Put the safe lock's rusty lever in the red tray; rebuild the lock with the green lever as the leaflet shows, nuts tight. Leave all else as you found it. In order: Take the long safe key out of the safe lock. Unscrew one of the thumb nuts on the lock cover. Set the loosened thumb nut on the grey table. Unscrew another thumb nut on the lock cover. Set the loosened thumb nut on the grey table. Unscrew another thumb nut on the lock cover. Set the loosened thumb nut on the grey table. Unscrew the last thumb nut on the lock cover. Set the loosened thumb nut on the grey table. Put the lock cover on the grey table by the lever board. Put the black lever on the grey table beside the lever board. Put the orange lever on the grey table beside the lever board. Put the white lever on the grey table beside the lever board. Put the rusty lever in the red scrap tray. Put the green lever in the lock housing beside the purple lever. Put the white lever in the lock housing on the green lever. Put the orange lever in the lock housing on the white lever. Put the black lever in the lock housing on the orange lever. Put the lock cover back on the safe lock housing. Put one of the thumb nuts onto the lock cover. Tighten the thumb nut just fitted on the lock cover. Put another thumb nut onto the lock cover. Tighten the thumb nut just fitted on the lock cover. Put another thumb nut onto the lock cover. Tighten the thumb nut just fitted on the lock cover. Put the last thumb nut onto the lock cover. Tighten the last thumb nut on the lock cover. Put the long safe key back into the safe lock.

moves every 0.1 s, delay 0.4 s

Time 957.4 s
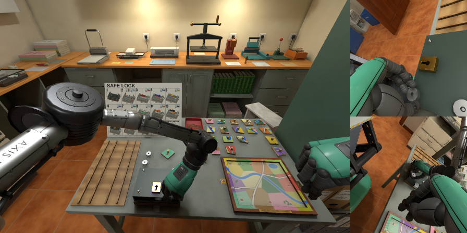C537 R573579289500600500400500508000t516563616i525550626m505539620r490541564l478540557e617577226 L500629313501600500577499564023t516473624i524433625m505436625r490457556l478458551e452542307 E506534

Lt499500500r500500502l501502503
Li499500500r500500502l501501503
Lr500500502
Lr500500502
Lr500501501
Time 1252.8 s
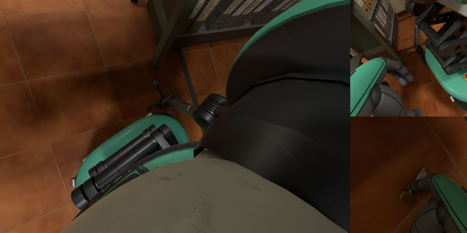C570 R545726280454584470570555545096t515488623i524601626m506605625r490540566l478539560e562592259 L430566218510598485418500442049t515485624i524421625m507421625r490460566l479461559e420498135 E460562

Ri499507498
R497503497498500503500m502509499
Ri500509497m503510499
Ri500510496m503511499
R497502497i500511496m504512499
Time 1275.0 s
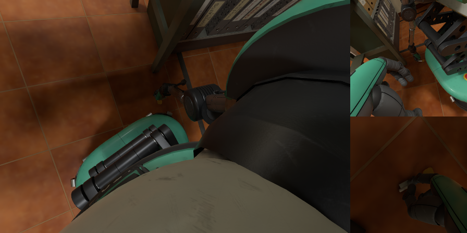C570 R549723309470574560533568434000t533578594i529610621m505540564r491538559l478537554e554592267 L430566218510598485418499442049t515485624i524421625m507421625r490460566l479461559e420498136 E460562

B506496500
B505497500
B504497500
hold
B501499500
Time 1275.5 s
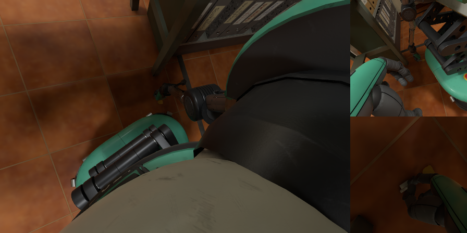C570 R549723309470574560533568434000t533578594i529610621m505540564r491538559l478537554e554592266 L430566218510598485418499442049t515485624i524421625m507421625r490460566l479461559e420498135 E460562

hold
hold
hold
hold
B503499500
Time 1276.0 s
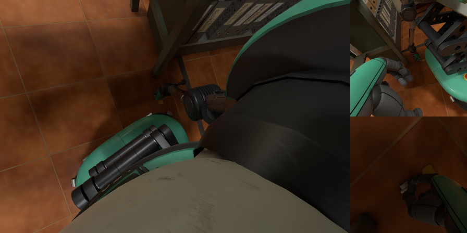C570 R549723310470574560533568434000t533578594i529610621m505540564r491538559l478537554e554592266 L430566218510598485418499442049t515485624i524421625m507421625r490460566l479461559e420499135 E460562

B510495500
B520489500
B527485500
B529484500
B526486500
B520490501
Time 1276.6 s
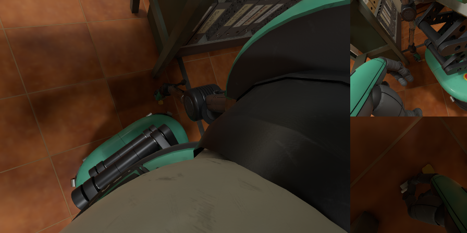C570 R549723310470573561533568435000t533578594i529610621m505540564r491538559l478537554e554593269 L430566218510598485418500442049t515485624i524421625m507421625r490460566l479461559e420499137 E460562

hold
hold
hold
hold
hold
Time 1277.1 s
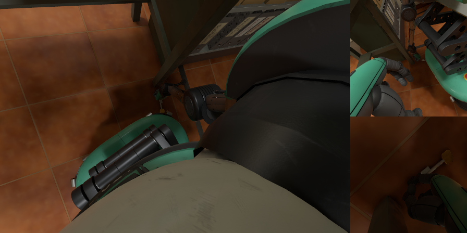C570 R549723309470574560533568434000t533578594i529610622m505540564r491538559l478537554e554592266 L430566218510598485418499442049t515485624i524421625m507421625r490460566l479461559e420498135 E460562

hold
hold
hold
hold
hold
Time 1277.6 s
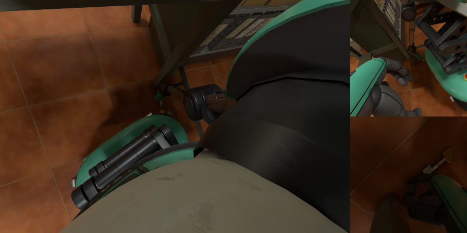C570 R549723310470574561533568434000t533578594i529610622m505540564r491538559l478537554e554592266 L430566218510598485418499442049t515485624i524421625m507421625r490460566l479461559e420498135 E460562

R500497498
R501494496
R502493494
R501494494
R502496491
R504498486
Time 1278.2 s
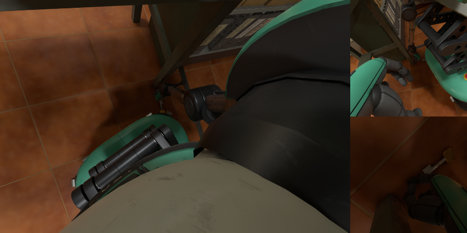C570 R549722309470574560533568434000t533578594i529610622m505540564r491538559l478537554e556593262 L430566218510598485418499442049t515485624i524421625m507421625r490460566l479461559e420499135 E460562

R504499483
R504500483
R505500482
R505500482
R504500483
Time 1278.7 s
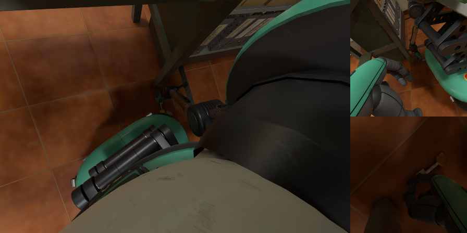C570 R551720304470574560533567434000t533578594i529610622m505540564r491538559l478537554e558592253 L430566218510598485418499442049t515485624i524421625m507421625r490460566l479461559e420499135 E460562

R504500487e507498493
R503501491
R503502494
R501503494
R501504495
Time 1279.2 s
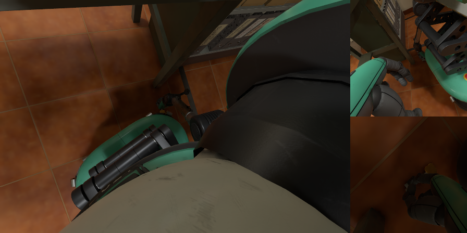C570 R553720295470574561533568434000t533578594i529610622m505540564r491538559l478537554e560592247 L430566218510598485418499442049t515485624i524421625m507421625r490460566l479461559e420499135 E460562

hold
hold
hold
hold
R499501499
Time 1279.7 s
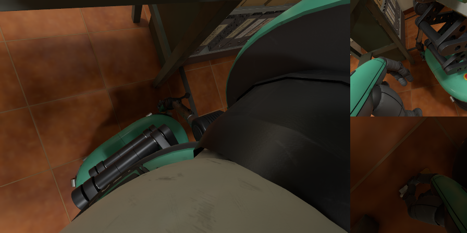C570 R554722292470573561533568434000t533578594i529610622m505540564r491538559l478537554e561592248 L430566218510598485418499442049t515485624i524421625m507421625r490460566l479461559e420499135 E460562

R497502499
R497503500
R499503501
R500502501
R500502500
R500501501
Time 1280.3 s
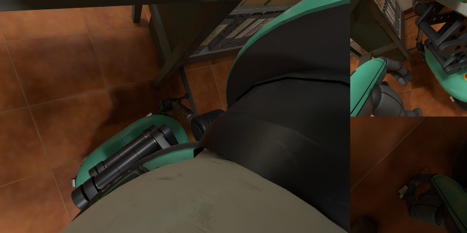C570 R553722291470574561533568434000t533578594i529610622m505540564r491538559l478537554e560592249 L430566218510598485418499442049t515485624i524421625m507421625r490460566l479461559e420499135 E460562

R499500504
R499500506
R499500506
R499500506
R499499507
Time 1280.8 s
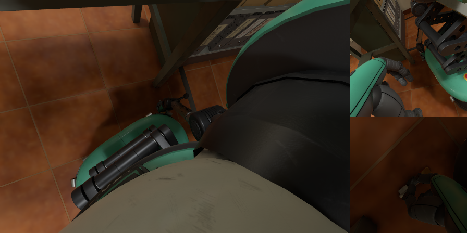C570 R553724292470574561533568434000t533578594i529610622m505540564r491538559l478537554e559592251 L430566218510598485418499442049t515485624i524421625m507421625r490460566l479461559e420499135 E460562

R499499509
R498499509
R498500509
R499500508
R498499508
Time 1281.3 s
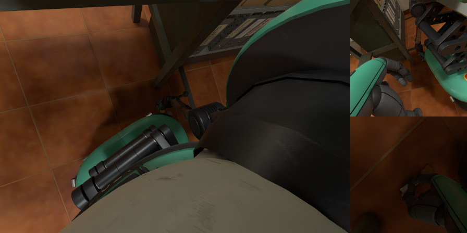C570 R553723295470574561533568434000t533578594i529610621m505540564r491538559l478537554e558593254 L430566218510598485418499442049t515485624i524421625m507421625r490460566l479461559e420499135 E460562

R498499507
hold
hold
hold
R500500502
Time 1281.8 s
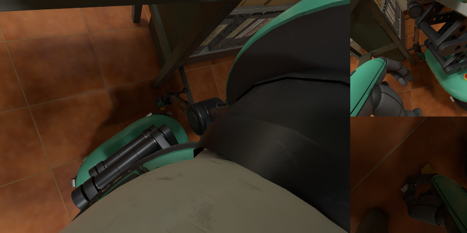C570 R551723300470574561533568434000t533578594i529610621m505540564r491538559l478537554e557593257 L430566218510598485418499442049t515485624i524421625m507421625r490460566l479461559e420499135 E460562

R500500504
R500500506
R500500507
R500500508
R501500508
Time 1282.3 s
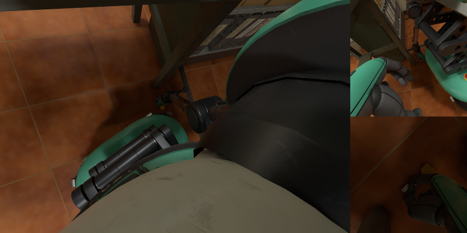C570 R551723301470574561533568434000t533578594i529610621m505540564r491538559l478537554e557593258 L430566218510598485418499442049t515485624i524421625m507421625r490460566l479461559e420499135 E460562

R500500509
R500501509
R500501510
R500500510
R500500509
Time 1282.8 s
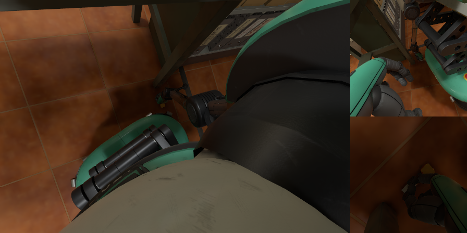C570 R552724305470574561533568434000t533578594i529610621m505540564r491538559l478537554e556593263 L430566218510598485418499442049t515485624i524421625m507421625r490460566l479461559e420499135 E460562

R500499508e497498512
R499499506e498499508
R499500503e498499508
Re498498508
R501499501
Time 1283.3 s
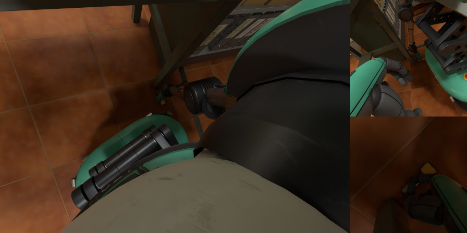C570 R552724310470574561533568434000t533578594i529610621m505540564r491538559l478537554e554591272 L430566218510598485418499442049t515485624i524421625m507421625r490460566l479461559e420499135 E460562

R500499501
hold
hold
hold
hold
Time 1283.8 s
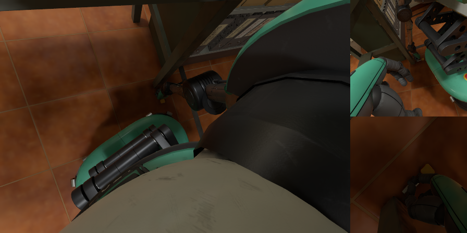C570 R552723311470574561533568434000t533578594i529610621m505540564r491538559l478537554e554591274 L430566218510598485418499442049t515485624i524421625m507421625r490460566l479461559e420498135 E460562

R500498499
R501494498
R502491496
R502491495
R502493494
R503494493501501500500
R505495488501503501500
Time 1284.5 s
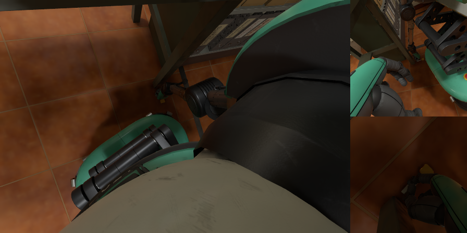C570 R552722311470574560533567434000t533578594i529610621m505540564r491538559l478537554e559592264 L430566218510598485418499442049t515485624i524421625m507421625r490460566l479461559e420499135 E460562

R507496484502503501500
R508497482502503501500
R508497482502504501500
R509497481502504501500
R509496482502504501500
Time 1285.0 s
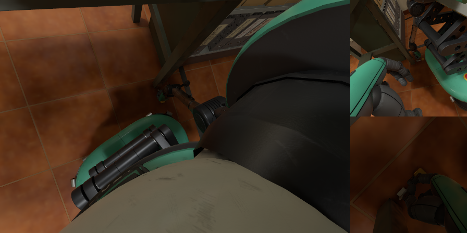C570 R554719306471573562531568434000t533578594i529610621m505540564r491538559l478537554e564592254 L430566218510598485418499442049t515485624i524421625m507421625r490460566l479461559e420499135 E460562

R508496484502503501500e499497481
R507497487502503500500
R504498492
hold
R500500500
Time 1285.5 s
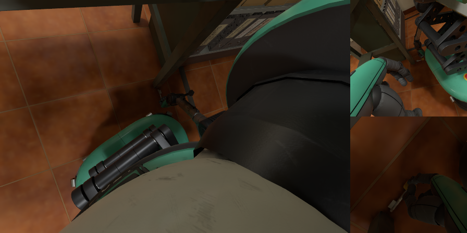C570 R558717297474571566525571434000t533578594i529610621m505540564r491538559l478537554e566590243 L430566218510598485418499442049t515485624i524421625m507421625r490460566l479461559e420498135 E460562

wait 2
Rt499494508i499500500m500499504
Rt497472524i497498501m500498521r500500501
Rt491442531i496497502m500526552r500500502l500500501
Rt487426521i496497502m500559554r500501505l501500502
Rt485437505m501559535l501502505
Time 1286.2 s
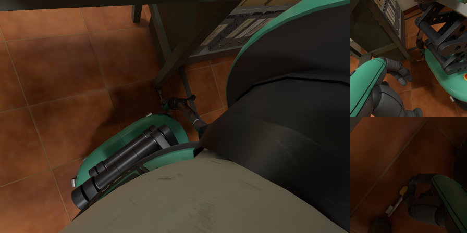C570 R560716294476570567524572435000t533578595i529610621m505540564r491538559l478537554e565590241 L430566218510598485418499442049t515485624i524421625m507421625r490460566l479461559e420499135 E460562

Ri499498501m501543508r500502504l501501504
Rm501518500r500501501l500500501
Rr500501501l500501501
Rr499501501l500501501
hold
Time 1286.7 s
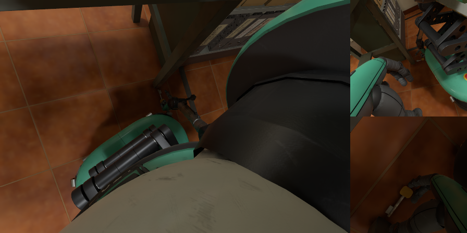C570 R560716294476570567524572435089t518496626i524607624m506594626r491539563l479538558e565590241 L430566218510598485418499442049t515485624i524421625m507421625r490460566l479461559e420499135 E460562

Rr500500501
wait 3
R500503499499500502500
R500505499497500503500
R501506500497501503500
R501506500497501503500
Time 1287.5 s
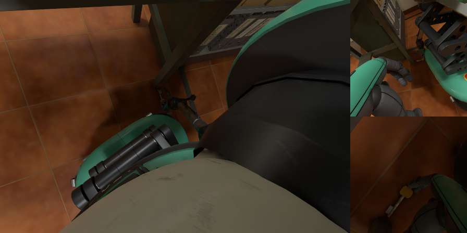C570 R560716294476570567524572435096t515488623i524606624m506606626r490540566l479539560e565590241 L430566218510598485418499442049t515485624i524421625m507421625r490460566l479461559e420499135 E460562

R502506499497501503500
R502505500497500503500
R501505500
R500504501
R499504500
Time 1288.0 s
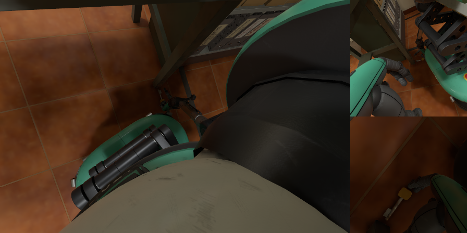C570 R560720294473571564519570431096t515488623i524606624m506606626r490540566l479539560e567590247 L430566218510598485418499442049t515485624i524421625m507421625r490460566l479461559e420499135 E460562

R500504500500501500500
R500504502
R500504502
R500502503
R499501504
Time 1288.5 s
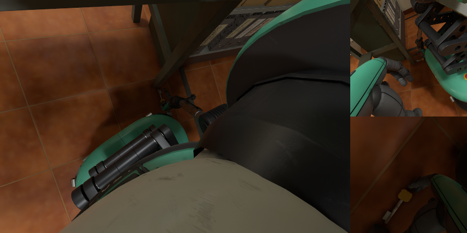C570 R560722294472572563518569430096t515488623i524606624m506606626r490540566l479539560e566591252 L430566218510598485418499442049t515485624i524421625m507421625r490460566l479461559e420499135 E460562

R498500504
R498499505
R498499504
R498499505
R498500505
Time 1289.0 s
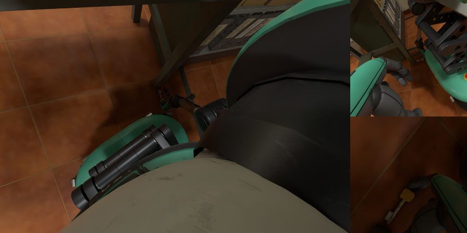C570 R560723295472572564518569430096t515488623i524606624m506606626r490540566l479539560e564592256 L430566218510598485418499442049t515485624i524421625m507421625r490460566l479461559e420499135 E460562

R499500504
hold
hold
hold
hold
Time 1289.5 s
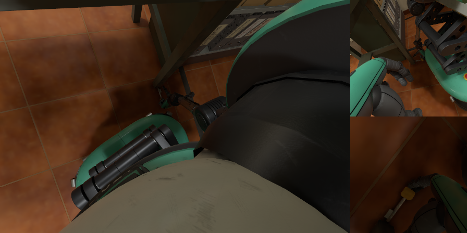C570 R559723298472572563518569430096t515488623i524606624m506606626r490540566l479539560e564592257 L430566218510598485418499442049t515485624i524421625m507421625r490460566l479461559e420499135 E460562

R499500501
Rm500500499
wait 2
R500500502500501500500
R499500503501502501500m500500501
R500499502502502501500
R501499500503501501500
R500498500504500501500m500499500
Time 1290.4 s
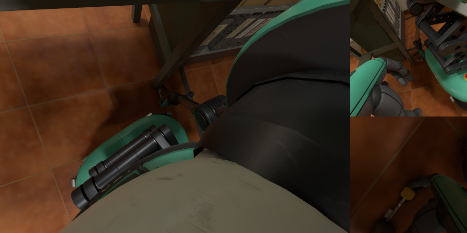C570 R559723298472572563518569430096t515488623i524606624m506606625r490540566l479539560e563592258 L430566218510598485418499442049t515485624i524421625m507421625r490460566l479461559e420499135 E460562

R500497500505500501500
R500496500505500502500
R500495499505500502500
R500493499505500502500m500497501
R500492499505500502500
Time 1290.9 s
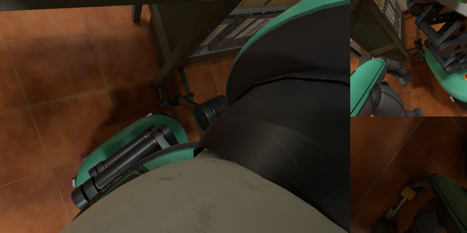C570 R559723299472569567516572432096t515488623i524606624m506608625r490540566l479539560e564592256 L430566218510598485418499442049t515485624i524421625m507421625r490460566l479461559e420499135 E460562

R501492499505500502500
R500491500505500501500m500496501
R500489499505500501500m500499500
R500488499505500502500m500501499
R500489499504500502500
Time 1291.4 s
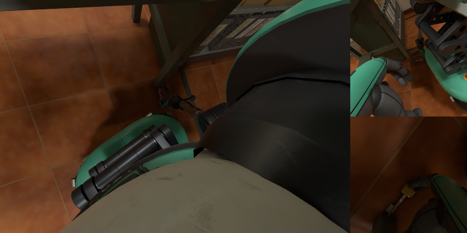C570 R559720298470562573513578439096t515488623i524606624m506607625r490540566l479539560e567591250 L430566218510598485418499442049t515485624i524421625m507421625r490460566l479461559e420499135 E460562

R500490501504500501500m500501500
R499490501503500501500
R499490501503500502500
R499491501503500501500
R500493503503500501500
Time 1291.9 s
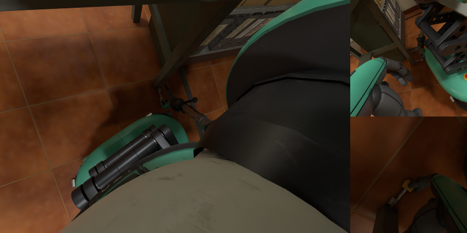C570 R559714298469555577511583445096t515488623i524606624m506606625r490540566l479539560e571589243 L430566218510598485418499442049t515485624i524421625m507421625r490460566l479461559e420499135 E460562

R499495502502500501500
R500496502
R499497500501500500500
hold
hold
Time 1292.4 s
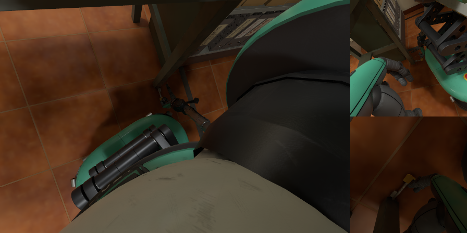C570 R559710299468551580509586449096t515488623i524606624m506606625r490540566l479539560e574587240 L430566218510598485418499442049t515485624i524421625m507421625r490460566l479461559e420499135 E460562

hold
R500503500498500500500
R501507500495500499500
R500509500493500498500
R500510499492500497500
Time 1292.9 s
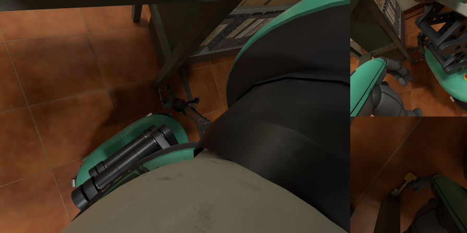C570 R559709300468550581509586450096t515488623i524606624m506606625r490540566l479539560e574587239 L430566218510598485418499442049t515485624i524421625m507421625r490460566l479461559e420499135 E460562

R500511497492500497500
R501511498492500497500
R501511499492500498500
R501511499492500498500
R501510499493500498500
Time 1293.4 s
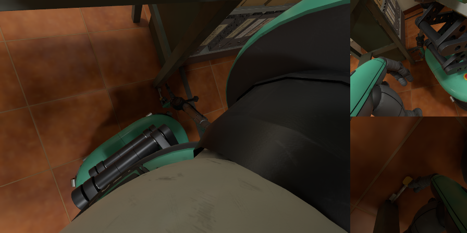C570 R559713299469559575512580442096t515488623i524606624m506606625r490540566l479539560e568589242 L430566218510598485418499442049t515485624i524421625m507421625r490460566l479461559e420499135 E460562

R501508499494500498500
R501506500496500498500
R500504500497500499500
R500504500
R499504501499500500500
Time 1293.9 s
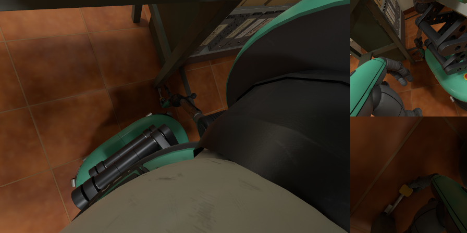C570 R559719298472569566515572432096t515488623i524606624m506606625r490540566l479539560e564591250 L430566218510598485418499442049t515485624i524421625m507421625r490460566l479461559e420499135 E460562

R499504501498500500500
R500504501
R500504501
R500504501499500499500
hold
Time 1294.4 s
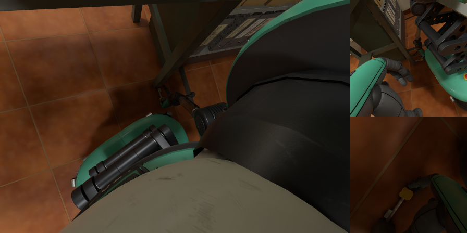C570 R559722298472572563516568429096t515488623i524606624m506606625r490540566l479539560e562592255 L430566218510598485418499442049t515485624i524421625m507421625r490460566l479461559e420499135 E460562

R500501501
hold
R500500500
hold
R499500501
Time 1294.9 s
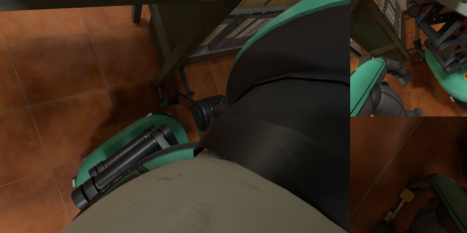C570 R559724298473574562516567428096t515488623i524606624m506606625r490540566l479539560e561592259 L430566218510598485418499442049t515485624i524421625m507421625r490460566l479461559e420499135 E460562

Ri500501500
R499500502
R499500502
R499499502501500501500
R499499502502500501500
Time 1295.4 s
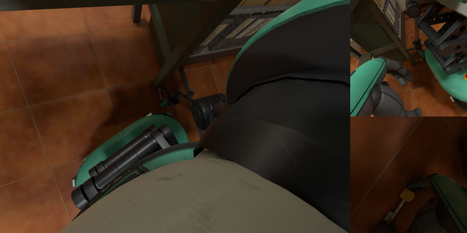C570 R559724299473574562516567427096t515488623i524605624m506606625r490540566l479539560e561592260 L430566218510598485418499442049t515485624i524421625m507421625r490460566l479461559e420499135 E460562

R499498500505500502500
R500496499508500503500
R500493498510500504500
R500491497511500504500
R501489496511500504500
